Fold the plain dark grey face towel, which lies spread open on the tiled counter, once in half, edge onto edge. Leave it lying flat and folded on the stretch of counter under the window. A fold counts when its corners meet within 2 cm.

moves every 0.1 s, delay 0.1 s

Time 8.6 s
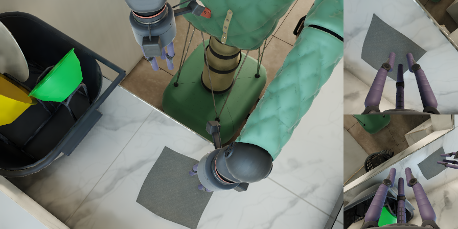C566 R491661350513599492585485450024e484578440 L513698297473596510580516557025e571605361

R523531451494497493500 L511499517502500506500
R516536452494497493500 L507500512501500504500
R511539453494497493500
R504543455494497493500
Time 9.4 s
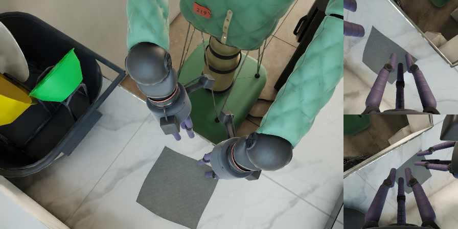C566 R501686318528594483585467459024e487605414 L517698303466593512579521558024e577600363

R490528483498500499500
R492516491
R496507497
hold
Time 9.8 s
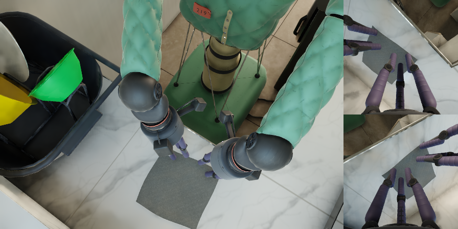C566 R499697311531593482584464460024e486617408 L517698303466593512579521558024e577599363

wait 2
L500498501
hold
R499498503
R499497503
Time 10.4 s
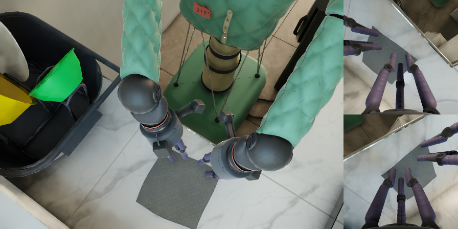C566 R498698311530593481584464460024e486617408 L517698303466593512579521558024e577600363

R499497503
hold
hold
R498508503500499500500 L497507503500499500500
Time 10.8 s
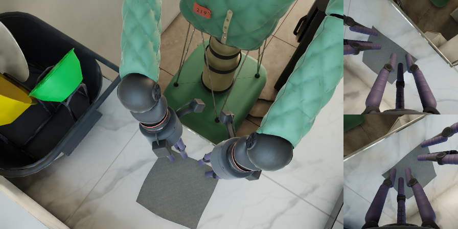C566 R498697311530593481584464460024e486617408 L517698303466593512579521558024e577600363

R497517503 L495515504
R496521503 L495519505
R497518502 L496517503
R498510502499500500500 L499510502
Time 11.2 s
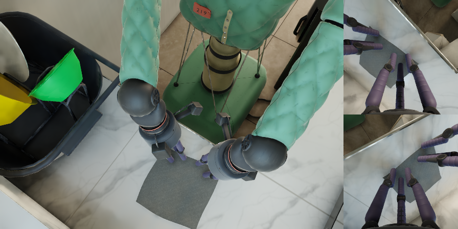C566 R497703311531593482585464461024e485619407 L516703304466593512578521558024e576601362

L500504502
hold
hold
hold
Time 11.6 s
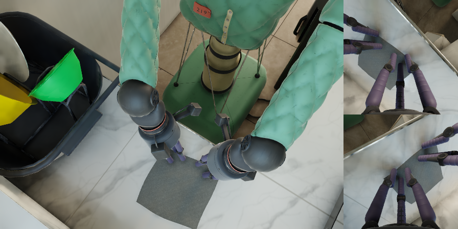C566 R497704312531593481585464461023e485620407 L516704304466593511578521558023e576603362

R500503501500500500492 L499503502500500500490
R501504501500500500485 L499503502500500500490
L499504502500500500490
R501504502
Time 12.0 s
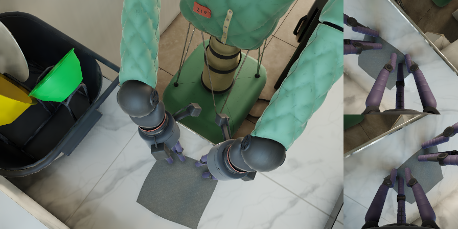C566 R497704312531593481585464461023e485621407 L516704304466593511578522558023e576603362

L499504502501500500490
R501503503500500500486 L500503503501500500493
L500503503501500500494
L500503503500500500500
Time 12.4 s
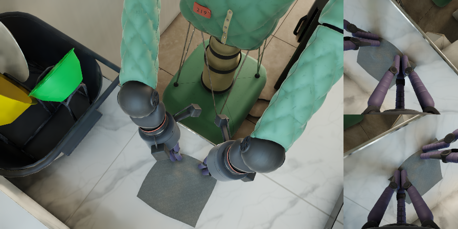C566 R497705311530593480585464461004e485621407 L515705303466593511578521559005e576603361

hold
R500502502 L500503503
hold
hold
hold
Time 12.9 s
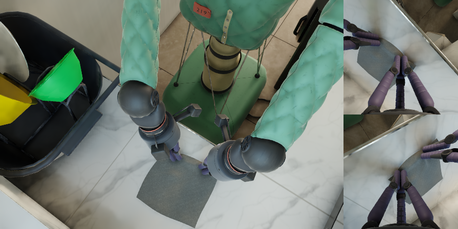C566 R497705311530593480585464461003e485621407 L515704303465593511578522559004e576603362

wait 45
R501490503 L500491503
R501477503 L500479504
R502462504 L501464505
R502451507 L503453506
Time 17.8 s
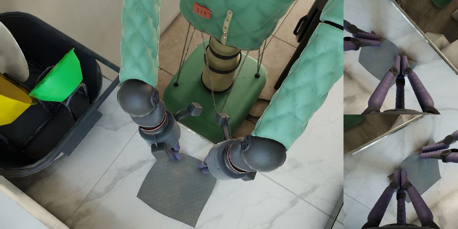C566 R497702311530593481585464461003e485619407 L515701304466593512578521559004e576602362

R505449511 L505450511
R507450514 L507450513
R509454517 L509453517
R509457519 L510456518
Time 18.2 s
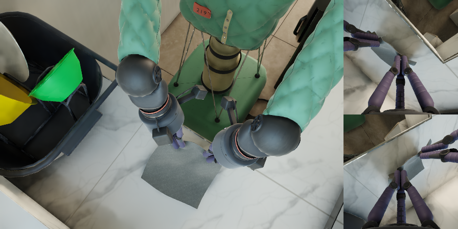C566 R499685314530593480585464461003e486609412 L517686307466593511578522559004e579593368

R509462518 L509462518
R507466515 L507466514
R504471508 L503471508
R500475501 L500475501
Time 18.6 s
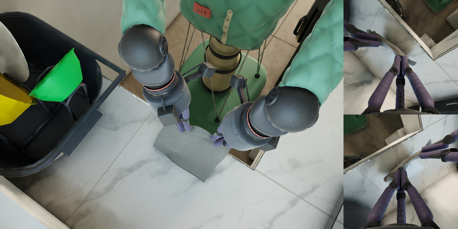C566 R502673320530593480585464461003e487599418 L520673312466593511578522559004e583584375

R496486493 L496487493
R493498487 L493498487
R491508483499499500500 L491508483499500500500
R490512481 L490512481498500501500
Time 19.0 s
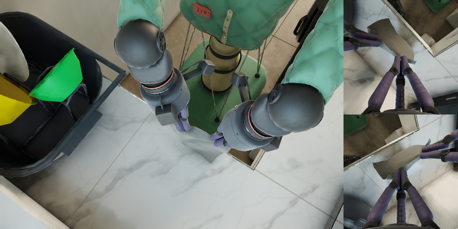C566 R501669317530593481585464461003e487599417 L519669309466593511578521559004e583584375

R490514481497500501500 L490513481497500502500
R490515482495500502500 L490515481496500502500
R489519480493500504500 L489519479493500503500
R488524478491500505500 L488524478491500504500
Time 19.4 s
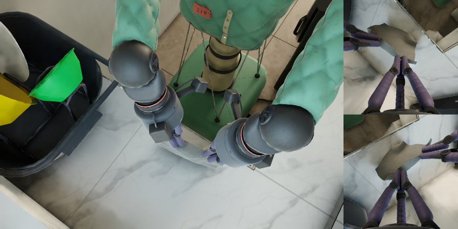C566 R497674310530593478586464463003e487608411 L516675302464593509578525558004e579589370

R488531477490500505500 L487530477490500505500
R489535479489501505500 L488535479490500505500
R491534484491501504500 L491533483491500504500
R493528489493500503500 L494529489493500503500
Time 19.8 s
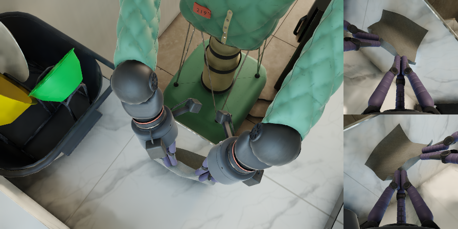C566 R494685302524592468587465466003e487614408 L512685294460592499577534554004e577595366

R496518495 L497517494
hold
hold
L500499502499499500500
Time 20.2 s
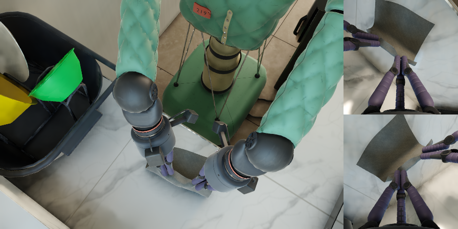C566 R492692299523591464588465468003e487618407 L510692291458591495576538553004e576599364

hold
hold
hold
hold
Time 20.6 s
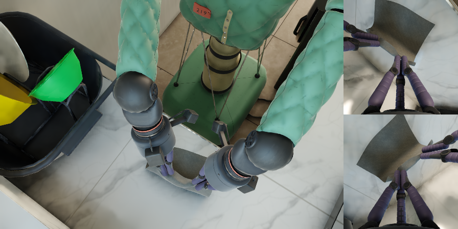C566 R492692299523591464588465468003e487618407 L510692291458591494575539553004e576599364

hold
hold
hold
hold
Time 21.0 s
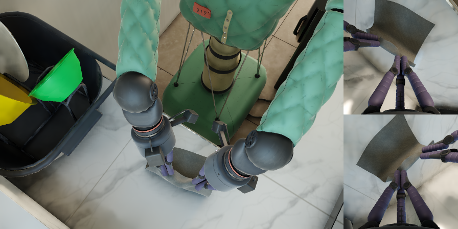C566 R492692299523591464588465468003e487618407 L510692291458591494575539553004e576599364

hold
hold
hold
hold
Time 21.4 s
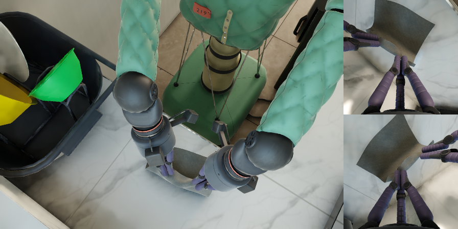C566 R492692299523591464588465468003e487618407 L510692291458591494575539553004e576599364

hold
hold
hold
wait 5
R498500509502496499500 L499500512502496499500
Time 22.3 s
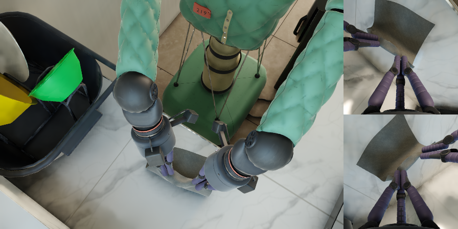C566 R492692299523591464588465468003e487618407 L511692291458591494575539553004e576599364

R496502517505491498500 L498501523505491498500
R495504525507489497500 L498504532507489497500
R496506529508489496500 L499505535508489497500
R499509531509490496500 L501509536510490497500
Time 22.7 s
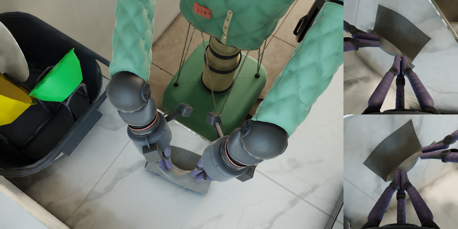C566 R491693304528592471590465474003e485618407 L510693298460592495571534562004e577596366

R501512531510492497500 L503511535510492497500
R503516529509494498500 L504515532509495497500
R504519525508497498500 L504519527508497497500
R502520515 L502520516
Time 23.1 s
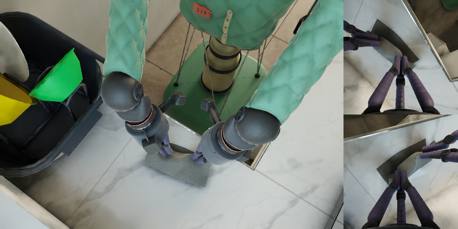C566 R491698313533593484591464478002e482618408 L511698309463593502566524571004e577594368

R501519506 L500519506
R499513500 L499512500
hold
R500500501
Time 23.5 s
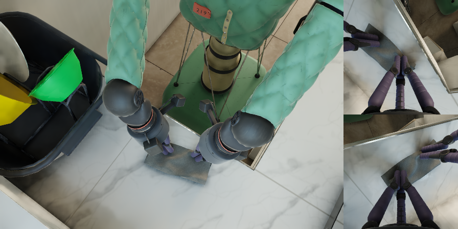C566 R492704315534593487591464478002e482622407 L511704311465593505566521572004e576597367

hold
L500499502
hold
L500499501
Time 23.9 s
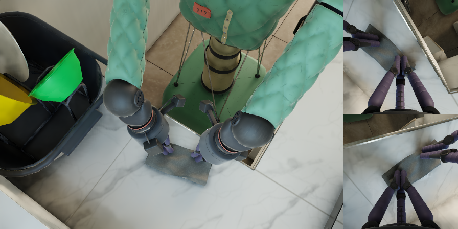C566 R492704315534593487591464478002e482622407 L511704311465593505566521572004e576597367

L500498501500501500500
R500498503500503500500 L500498500500504500500
R500497504500507500500 L499497499500507500500
R500498505500509500500 L499498498500509500500
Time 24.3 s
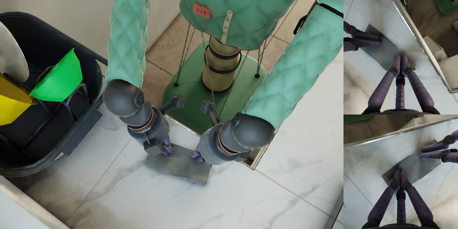C566 R492704315534593487590464477002e482622407 L511704311465593506567521571004e576597366

R501498504500510500500 L499498497500509500500
L499499498500507500500
R501499503500504500500
R500499502
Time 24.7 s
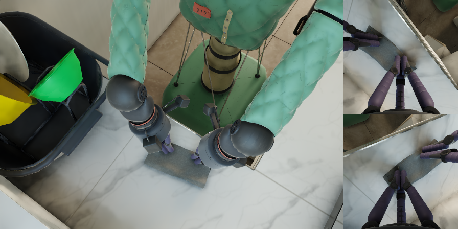C566 R492704316532593483588464468002e481618409 L511704310465593509574521564004e575599365

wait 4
R500498502
L499498502
hold
hold
R500498502500500500525 L500498502499500500524
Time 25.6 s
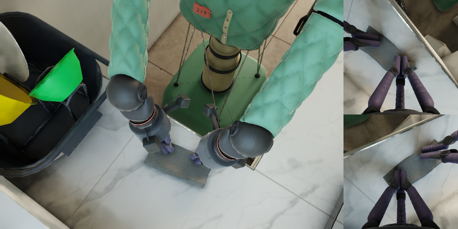C566 R492704316532593483587464467002e481618409 L510704310465593510574521564004e574599365

hold
hold
hold
hold
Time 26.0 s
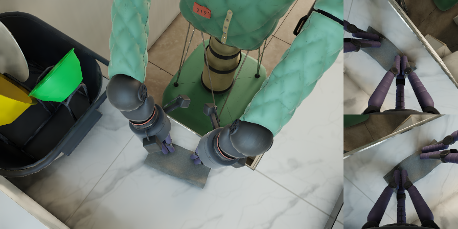C566 R492704316532593483587464467012e481618409 L511704310465593509574521563005e575599365

hold
hold
hold
R499497502 L500496501
R499491502 L500490501
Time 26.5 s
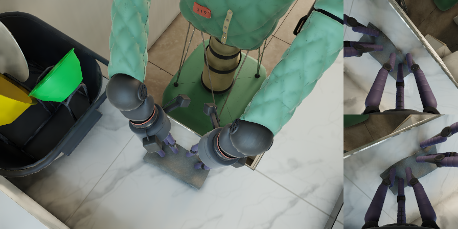C566 R492703316532593483587464467027e481618409 L510704310465593509574521563028e575599365

R498482504 L502481502
R498470507 L505470504
R499461514500500500503 L509462510
R501455522 L513455516
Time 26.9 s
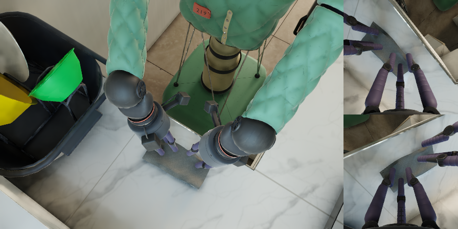C566 R492699317532593483587464467027e481615411 L511699310465593509574521563028e576596366

R504454531500500500506 L516453525500500500506
R508455539 L519455534
R511460545500500500510 L521460540501500500510
R513467547 L522468543
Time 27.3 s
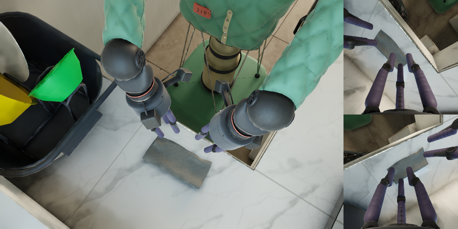C566 R492685325532593483587464467033e480601420 L516685317465593508574522564031e582585375

R512476543 L520476540
R510485535 L516485533
R507491524 L510491523
hold
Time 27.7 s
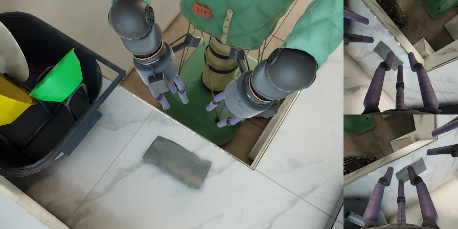C566 R496676339531593482587464467038e480587432 L523676330465593509574522564038e590576386

R501497506 L502497505
hold
hold
L500498502
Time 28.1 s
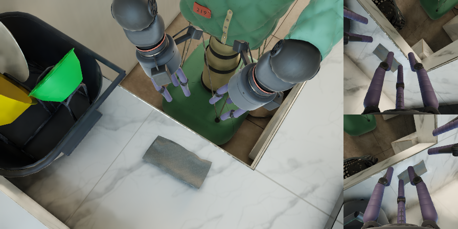C566 R497675342531593483587464467038e480585434 L524675332465593509574521564038e591575388

hold
hold
hold
hold
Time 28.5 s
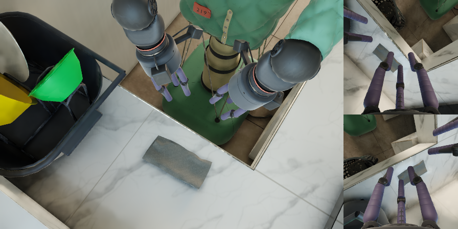C566 R497675342532593483587464467038e480585434 L524675332465593509574521564038e591575388

hold
hold
hold
hold
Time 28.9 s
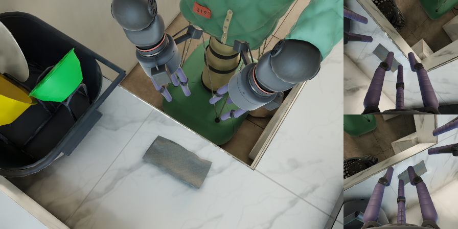C566 R497675342532593483587464467038e480585434 L524675332465593510574521564038e591575388

done
